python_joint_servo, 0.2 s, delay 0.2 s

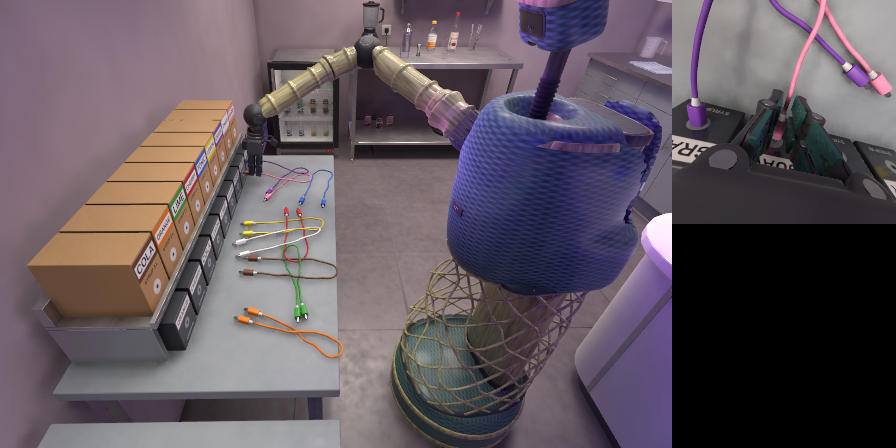R joints 127 55 31 88 -70 -59 26, 799 -552 912, 12 -1 -99, 14 99 0, 15. Torso joints 616. Base. Camera 675 780 1637, -12 -78 -61, -99 15 1
arm.servo_j([2.222, 0.969, 0.537, 1.527, -1.220, -1.031, 0.448])
arm.gripper.move(0.015)
torso.move(0.616)
base.move(0.000, 0.000, 0.000)

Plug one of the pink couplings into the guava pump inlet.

arm.servo_j([2.205, 0.954, 0.544, 1.502, -1.207, -1.026, 0.436])
arm.gripper.move(0.000)
